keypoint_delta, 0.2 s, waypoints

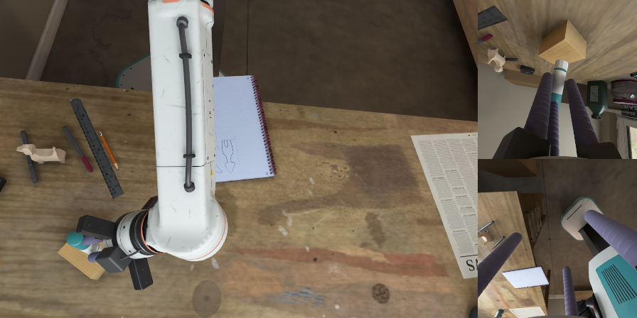R -440 413 660, 0 100 0, -69 0 72, 116. L -183 575 81, -71 71 -2, 32 30 -90, 28. Camera 1591, 11 91 40, 99 -13 0

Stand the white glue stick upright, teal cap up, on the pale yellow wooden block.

R500500500500500500500500500 L489520493483486534502500483
